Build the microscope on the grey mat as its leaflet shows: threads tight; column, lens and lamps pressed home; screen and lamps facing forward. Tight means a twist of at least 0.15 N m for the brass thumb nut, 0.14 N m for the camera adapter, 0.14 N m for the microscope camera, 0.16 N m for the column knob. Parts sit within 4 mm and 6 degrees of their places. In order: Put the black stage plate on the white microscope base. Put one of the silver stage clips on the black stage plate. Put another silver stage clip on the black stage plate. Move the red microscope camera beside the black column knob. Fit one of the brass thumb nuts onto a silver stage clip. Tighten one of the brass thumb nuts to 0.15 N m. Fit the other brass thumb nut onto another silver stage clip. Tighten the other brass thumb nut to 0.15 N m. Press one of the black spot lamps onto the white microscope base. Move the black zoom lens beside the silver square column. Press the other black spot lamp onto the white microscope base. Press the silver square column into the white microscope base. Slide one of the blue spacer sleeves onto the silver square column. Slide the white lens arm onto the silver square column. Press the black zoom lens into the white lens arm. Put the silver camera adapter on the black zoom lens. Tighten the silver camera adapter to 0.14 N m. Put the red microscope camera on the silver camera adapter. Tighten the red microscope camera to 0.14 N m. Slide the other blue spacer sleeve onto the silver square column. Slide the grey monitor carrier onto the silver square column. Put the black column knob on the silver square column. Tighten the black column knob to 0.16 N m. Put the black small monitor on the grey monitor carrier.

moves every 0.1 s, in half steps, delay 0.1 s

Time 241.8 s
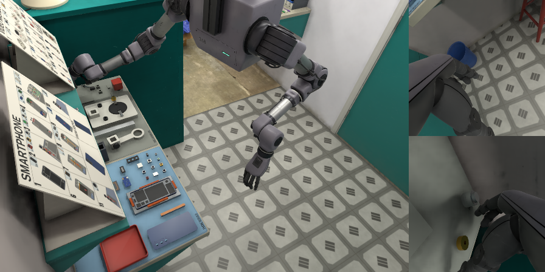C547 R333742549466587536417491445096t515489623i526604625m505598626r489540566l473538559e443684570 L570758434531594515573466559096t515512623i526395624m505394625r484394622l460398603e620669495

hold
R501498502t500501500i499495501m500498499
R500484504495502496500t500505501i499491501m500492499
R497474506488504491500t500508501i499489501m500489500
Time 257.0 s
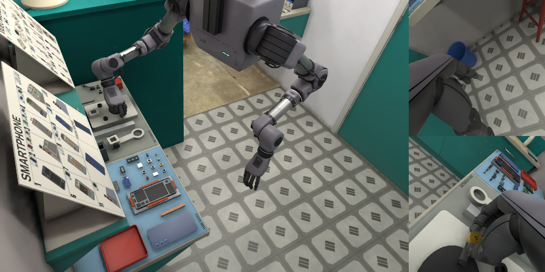C547 R413740507500600501536501407018t514531624i522563625m505564625r489540561l473538556e457679589 L570758434531594516573466559096t515512623i526395624m505394625r484394622l460398603e620669495

R500500500497608502500t502511497l500500498
R500500500498606504500r500501497l500501498
R500500500499606503500
R500500500501606502500r500501498l500501498
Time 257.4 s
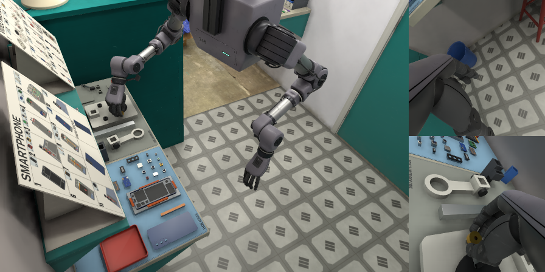C547 R413740507501600500458500409018t515531624i522563625m505564625r488541558l473538553e479686588 L570758434531594515573466559096t515512623i526395624m505394625r484394622l460398603e620669495

R500500500501606502500
R500502500501608502500
R501502502503610501500r500501499l500501499
R501500502503608501500
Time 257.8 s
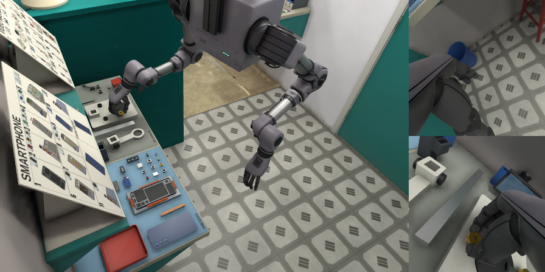C547 R413740506501600498406500467018t515531624i522563626m505564625r488541557l472539552e502698561 L570758434531594515573466559096t515512623i526395624m505394625r484394622l460398603e620669495

R501500502503608501500
R501502502504606500500
R500502500504608500500
R501500502502606499500t500508498i499493498m500497499r500501500
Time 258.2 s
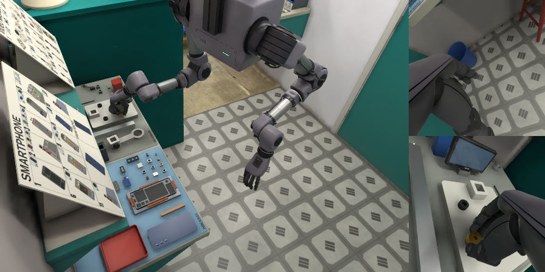C547 R413740506500600499411501545018t515531624i522563626m505563625r488542556l472540551e503702537 L570758434531594515573466559096t515512623i526395624m505394625r484394622l460398603e620669495

R501500502502606499500t500503500i500498500m500499500r500501500
R501500502502592499500t500499500i500501500m500501500r500499500
R501500502502520499500r500499500
R503502501502436499500i500501500m500501500
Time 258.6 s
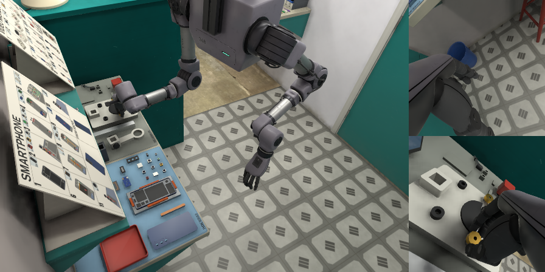C547 R412740506499600499459500591020t515529624i522564626m505565625r488542556l472540551e493702528 L569758434531594515573466559096t515512623i526395624m505394625r484394622l460398603e620669495

R505502501502400499500t500500499i500501500m500501500
R503500501500392500500t500497500i500503500m500503500
R498500501498394501500t500496500i500504499m500504500
R500498500498392501500
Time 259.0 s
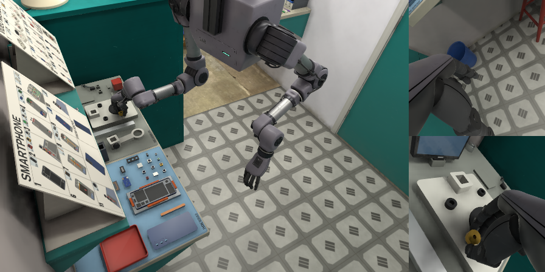C547 R413740506501600500409501542024t515528624i522567626m505566625r488542556l472540551e505701542 L570758434531594515573466559096t515512623i526395624m505394625r484394622l460398603e620669495

R501498502499390503500i500503500r500499503l500499502
R501496502498392504500t500499500i500501500m500501500r500499505l500498505
R498496501497394502500t500499500r500498506l501498506
R498496501497390499500r500499506l500499505
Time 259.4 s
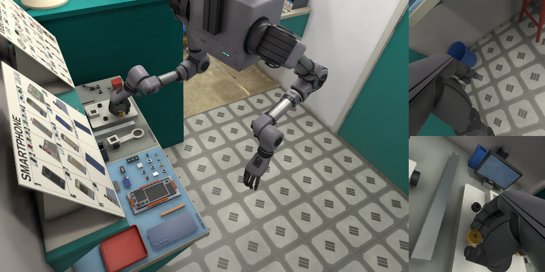C547 R414740507500600501407500464030t515525624i523570625m505569625r488541559l473538554e498696569 L570758434531594516573466559096t515512623i526395624m505394625r484394622l460398603e620669495

R500496500497392499500r500500505l500500504
R499496498497392499500t500499500
R499498498497390499500r500500502
R497498499497392499500
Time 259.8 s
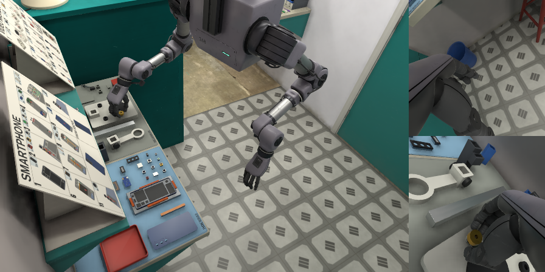C547 R413740507499600501462501407030t515525624i523570625m505569625r489540565l473538559e472683591 L570758434531594516573466559096t515512623i526395624m505394625r484394622l460398603e620669495

R499496498499394498500
R499496498498394497500
R499496498498392497500
R499496498499394498500t500501500i500499500m500499500
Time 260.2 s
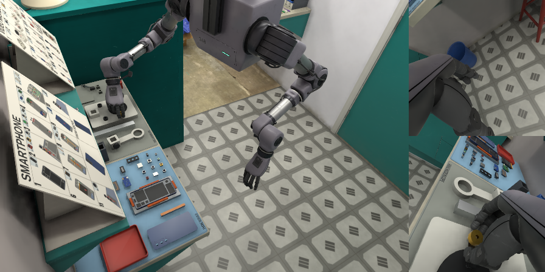C547 R413740508499600501540501408031t515524624i523570625m505569625r489540566l473538559e454681584 L570758434531594515573466559096t515512623i526395624m505394625r484394622l460398603e620669495

R500496496499392498500t500504500i500496500m500496500
R500498496499400498500
R500498496499436498500i500496500m500496500
R501498497501476497500t500503500i500495500m500495500
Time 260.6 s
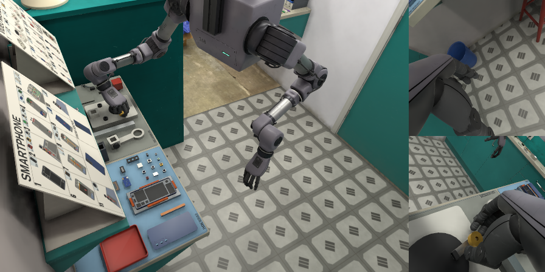C547 R413740507499600499591500459024t515527624i522567625m505566625r489540566l473538559e451691564 L570758434531594515573466559096t515512623i526395624m505394625r484394622l460398603e620669495

hold
Rt500503500i500495500m500501500
R499500498501506502500t500498500i500495500m500501500
R498500501501544502500t500503499i500499499m500497499
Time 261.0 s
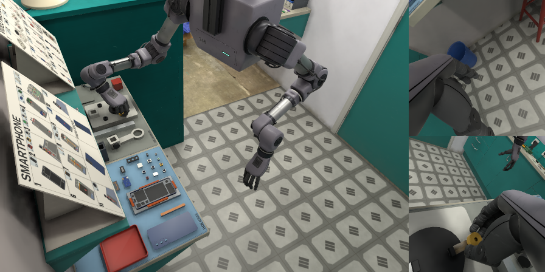C547 R413740507500600500593500462020t515528624i522563626m505564625r489540566l473538559e451691563 L570758434531594515573466559096t515512623i526395624m505394625r484394622l460398603e620669495

R500500500500584500500t500507498i500497498m500494498r500500498l500500498
R499500503498604501500t501510498i500496498m500494498r500500497
R500500500498608501500t501510498i500494499m500494498l500500497
R500500500498608501500t501510498m500493498r500500497
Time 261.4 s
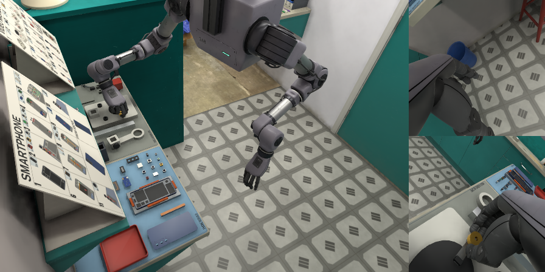C547 R413740507500600501554501416018t515530624i522563625m505564625r489540564l473538558e455682584 L570758434531594515573466559096t515512623i526395624m505394625r484394622l460398603e620669495

R500500500497606502500i499493498m500493497r500500497l500500498
R500500500497608502500l500500498
R500500500498606501500r500500497l500500498
R500500500499608503500l500501498
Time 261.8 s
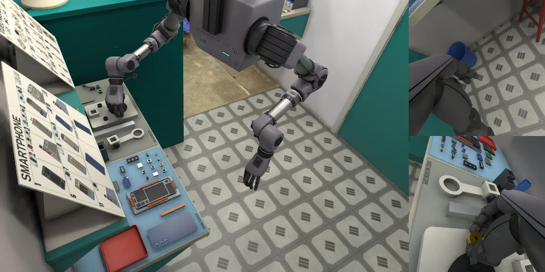C547 R413740507501600500477500403018t515531624i522563625m505563625r489540560l473538555e472683591 L570758434531594515573466559096t515512623i526395624m505394625r484394622l460398603e620669495

R501500502499608503500t501509497r500501497l500501498
R501500502501608502500
R501500502501608502500r500501498l500501498
R501500502503608501500
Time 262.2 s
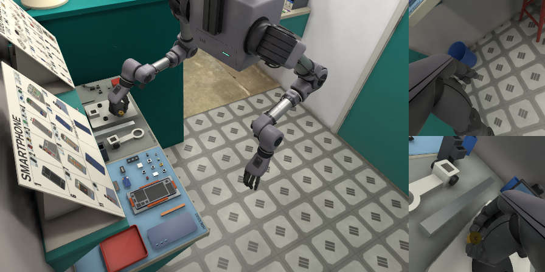C547 R413740506501600499414500449018t515531624i522563625m505563625r488541557l473539553e498696569 L570758434531594515573466559096t515512623i526395624m505394625r484394622l460398603e620669495

R501500502503606501500
R501500502503608501500m500493498r500502499l500501499
R501500502503610501500
R501500502504608500500
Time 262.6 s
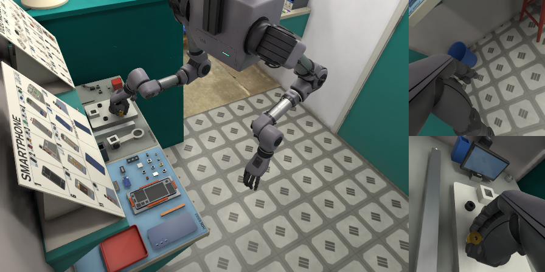C547 R413740506500600498404501526018t516531624i522563625m505563625r488542556l472540551e505701542 L570758434531594515573466559096t515512623i526395624m505394625r484394622l460398603e620669495

R501500502503606498500t500507498i500495498m500495498
R501500502502606499500t500503499i500498499m500499499
R501500502502592499500t500500499i500501500m500501500r500499500
R503500501502518499500t500499500
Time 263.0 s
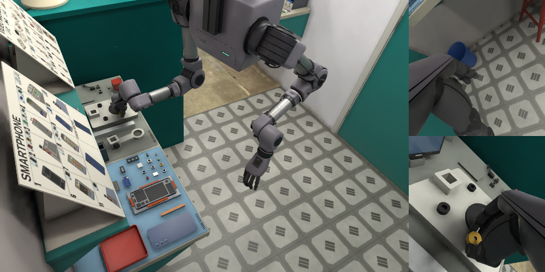C547 R413740506499600499451500587019t516529624i522563625m505563625r488543556l472541551e492702527 L570758434531594515573466559096t515512623i526395624m505394625r484394622l460398603e620669495

R503500501502438499500i500501500m500501500
R505500501502400499500t500499500i500501500m500501500
R503500501500394500500t500498500i500503500m500503500
R500500500498392501500t500497500i500503500m500504500
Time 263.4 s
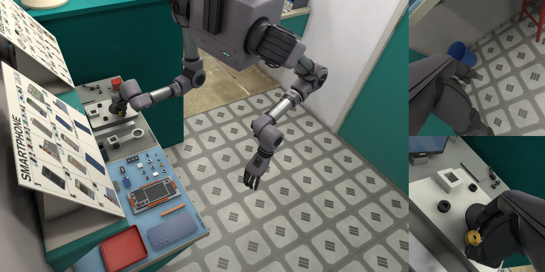C547 R413740507501600500419500559023t516528624i522566625m505565625r488542556l472541551e503702538 L570758434531594515573466559096t515512623i526395624m505394625r484394622l460398603e620669495

R500498500498392501500t500498500i500503500
R498498501499390503500i500501500
R498498501497392502500i500501500m500502500r500499504l500498503
R500496500497394502500t500499501r500499505l501498505
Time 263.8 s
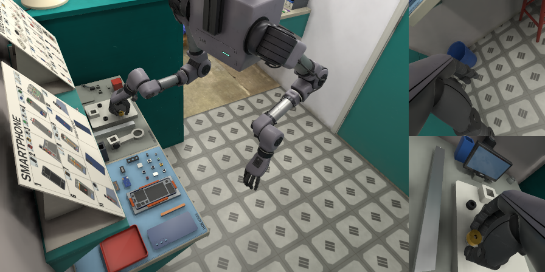C547 R413741507500600501402501482028t516526623i522569625m505568625r488542556l472541551e502698562 L570758434531594516573466559096t515512623i526395624m505394625r484394622l460398603e620669495

R500496500498394501500t500498501r500499505l501498506
R500498500497392499500r500499506l500499505
R498496501497390499500r500499505l500499504
R498496501497392499500
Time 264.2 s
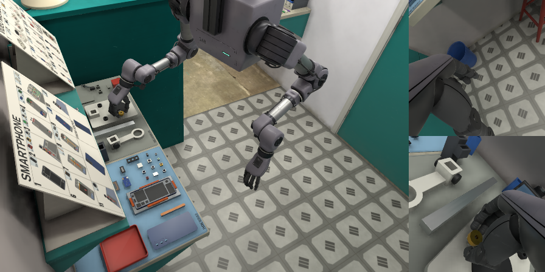C547 R414741507500600501444501417031t516524624i522569625m505570625r489540563l473538558e479686588 L570758434531594516573466559096t515512623i526395624m505394625r484394622l460398603e620669495

R500498500499394498500r500500502
R499496498499394498500
R497496499496392498500
R496496498496390498500
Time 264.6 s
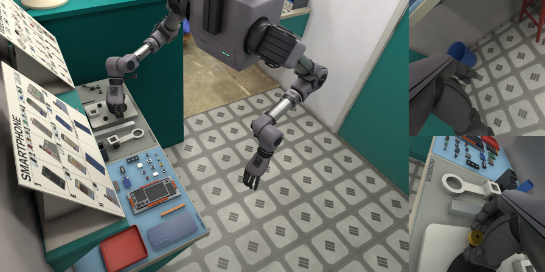C547 R413741507499600502520502402031t515524624i522570625m505570625r489540566l473537559e457679589 L570758434531594515573466559096t515512623i526395624m505394625r484394622l460398603e620669495

R498496497499392498500t500502500i500498500m500499500
R500498496499392498500t500505500i500495500m500495500
R500498496501400497500
R498496497501436497500t499505500i499495500m500495500
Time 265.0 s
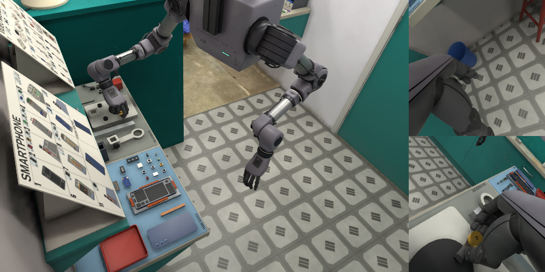C547 R413740507499600499585500447025t516527624i522567625m505567625r489540566l473537559e451690567 L570758434531594515573466559096t515512623i526395624m505394625r484394622l460398603e620669495

R499498498502478499500t499505500i499495500m500495500
Rt499500500i499495500m500495500
Rt500502499i500498499m500499499
R500500500500506500500t501508497i500497498m500497498r500500499l500500499
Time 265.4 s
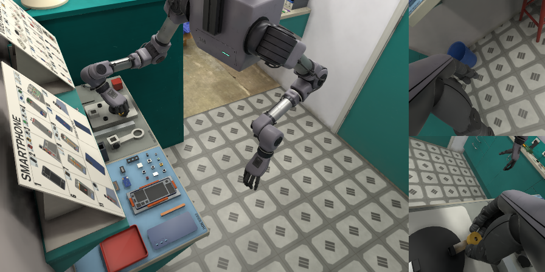C547 R413740507500600500593500463020t515528625i522563626m505563626r489540566l473537559e451691563 L570758434531594515573466559096t515512623i526395624m505394625r484394622l460398603e620669495

R498500501500544500500t502514496i500495498m500496498r500500497l500500497
R500500500500584500500m500495498
R501500502498604501500r500500497
R501500502498606501500i499493498m500494498r500500497l500500498
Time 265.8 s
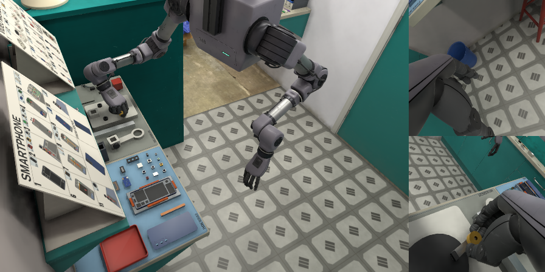C547 R413740507500600501570501428018t515531624i522563625m505564625r489540563l473537557e453684579 L570758434531594515573466559096t515512623i526395624m505394625r484394622l460398603e620669495

R503500501498608501500t502510497l500500498
R503500501498608501500r500500497l500500498
R502500499498606501500r500501497l500501498
R502500499498604501500
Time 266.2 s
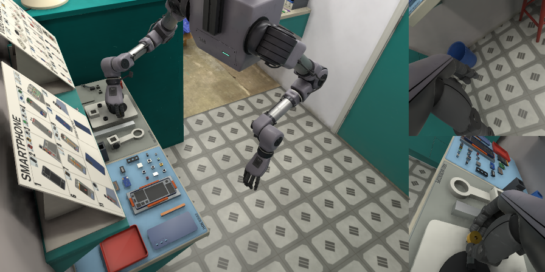C547 R413740507501600501497501400018t515531624i522564625m505564625r489540560l473537555e466680592 L570758434531594515573466559096t515512623i526395624m505394625r484394622l460398603e620669495

R502500499498608504500r500501498l500501498
R500500500499608503500
R500500500501606502500r500501498l500501498
R500500500501606502500
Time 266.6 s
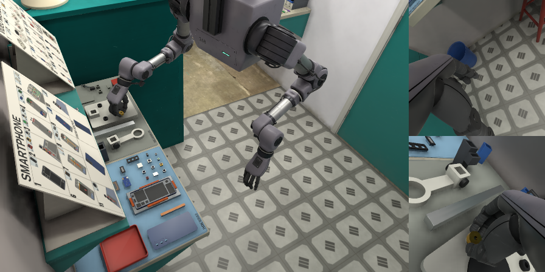C547 R413740507501600499426500433018t515531624i522563625m505563625r488541557l473539552e493694576 L570758434531594515573466559096t515512623i526395624m505394625r484394622l460398603e620669495

R501500502503606501500
R500500500503606501500
R500500500503608501500
R500500500503608501500
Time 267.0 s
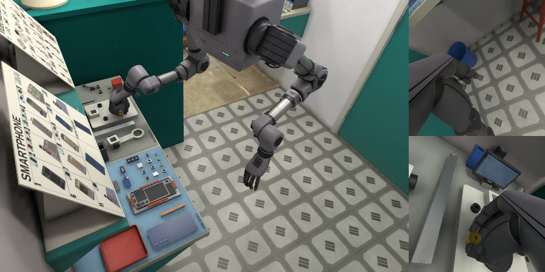C547 R413740506500600499400500507018t516531624i522563625m505563625r488542556l472539551e505701548 L570758434531594515573466559096t515512623i526395624m505394625r484394622l460398603e620669495

R500500500503606501500
R500500500502606499500t501508498i500495498m500496498r500501500l500501500
R500500500502606499500t500503500i500498500m500499500r500501500
R501500502502594499500t500499500i500501500m500501500r500499500l500499500
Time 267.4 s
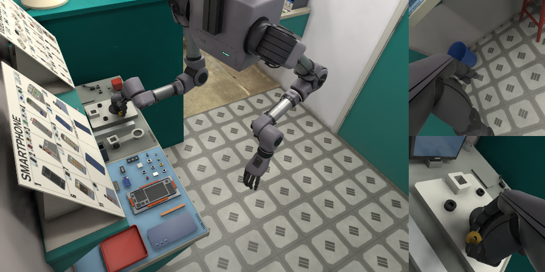C547 R413740506499600498436501577018t516530624i522563625m505563625r488543556l472540551e496702529 L570758434531594515573466559096t515512623i526395624m505394625r484394622l460398603e620669495

R501500502502516499500r500499500l500499500
R503500501502438499500i500501500m500501500
R505502501502400499500t500499500i500502500m500501500
R503500501502394499500t500497500i500503500m500503500
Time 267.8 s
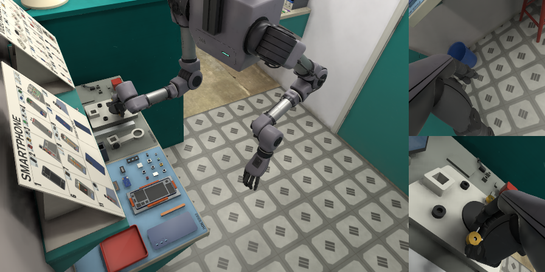C547 R413740506500600499433500574022t516529624i522566626m505564625r488542556l472539551e501702533 L570758434531594515573466559096t515512623i526395624m505394625r484394622l460398603e620669495

R500500500500392500500i500504500m500504500
R500500500498392501500i500503500
R499498503498392501500t500498500m500503500r500499504l500499503
R499498503498390501500r500499505l500499505
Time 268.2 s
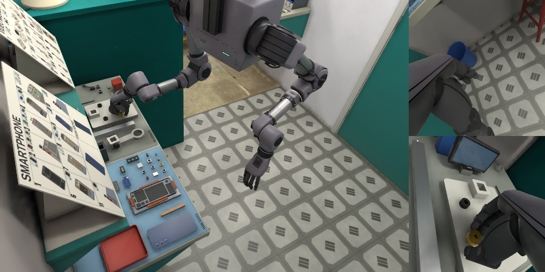C547 R414741506501600501400501503028t516526624i522570626m505568625r488542556l473539551e505700554 L570758434531594515573466559096t515512623i526395624m505394625r484394622l460398603e620669495

R500498500498390501500r500499505l500499506
R500498500498390501500r500499506l500499505
R500498500497392499500t499499500r500499505
R500496500497394499500l500500502
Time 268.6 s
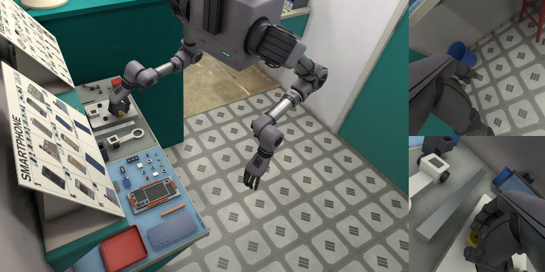C547 R413741507499600501429501429030t516525624i523570626m505570625r489540563l473537558e486690582 L570758434531594516573466559096t515512623i526395624m505394625r484394622l460398603e620669495

R498496501497394499500r500500502
R498498501498392497500
R497498499498392497500
R499498498499392498500
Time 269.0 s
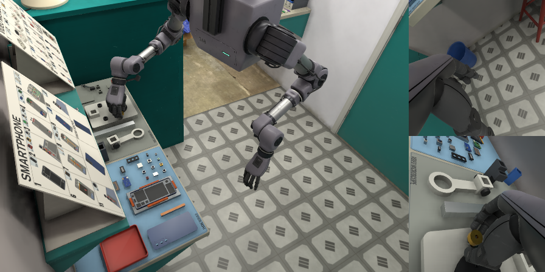C547 R413741507499600501500501400031t515524624i523570626m505570625r489540566l473538559e461679591 L570758434531594516573466559096t515512623i526395624m505394625r484394622l460398603e620669495

R499496498499390498500
R499496498498392497500t500501500i500497500m500498500
R498498497499394498500t500504500i499494500m500495500
R498498497499400498500
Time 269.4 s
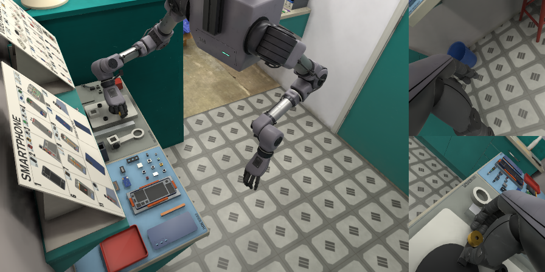C547 R413740507499600500572501431029t515524624i522568626m505569625r489540566l473538559e452687573 L570758434531594515573466559096t515512623i526395624m505394625r484394622l460398603e620669495

R501498497501436497500t500504500i499494500m500495500
R499498498502476499500t500503500i499494500m500495500
R499498503t500499500i500496499m500495500
Rt500501500m500499500
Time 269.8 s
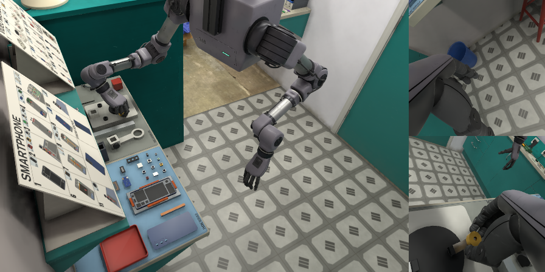C547 R413740507500600499593500463021t515528624i522563626m505563626r489540566l473538559e451691563 L570758434531594515573466559096t515512623i526395624m505394625r484394622l460398603e620669495

R498500501502508499500t501506498i500495498m500498498r500500499l500500499
R498500501500544500500t501512497i499494498m500496497r500500497l500500497
R499500503500584500500t501513497i499493498m500495498
R499500503500602500500m500495498r500500497
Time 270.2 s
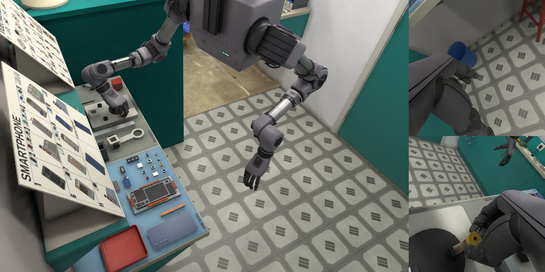C547 R413740507500600500582500443019t514529624i522562625m505563625r489540564l473538557e452687573 L570758434531594515573466559096t515512623i526395624m505394625r484394622l460398603e620669495

R501498502498608501500t503510498i499492498m500494498r500500497l500500498
R501500502498608501500l500500498
R501500502498606501500r500500497l500500498
R501500502498606501500r500501497l500501498
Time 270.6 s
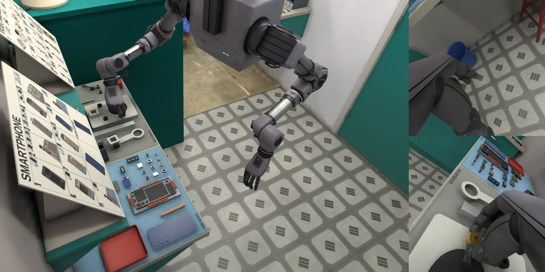C547 R413740507500600501516501401018t515531624i522563626m505563625r489540561l473538555e461679591 L570758434531594515573466559096t515512623i526395624m505394625r484394622l460398603e620669495

R503500501498606501500
R503500501499608503500r500501497l500501498
R503500501499606503500
R501500502499606503500
